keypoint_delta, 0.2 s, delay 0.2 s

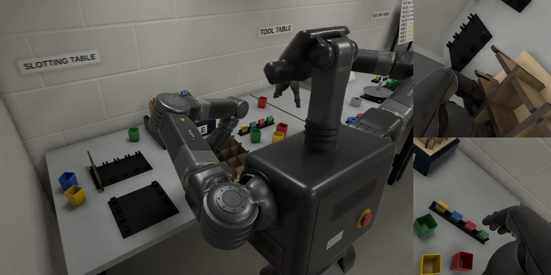R 320 430 974, 0 100 0, -54 0 84, 96, tips 15 -12 123, 21 106 124, 4 106 125, -13 107 122, -28 104 102. L 14 586 760, 6 98 -17, 84 4 53, 13, tips 14 -33 124, 23 -61 125, 6 -61 126, -10 -43 58, -22 -40 54. Base. Camera 634, -1 53 85, 100 1 0

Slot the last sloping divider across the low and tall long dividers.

R500500500 L499482500504501502496500497t500501500i500499500m500499500r500503505l501502504 B500500500
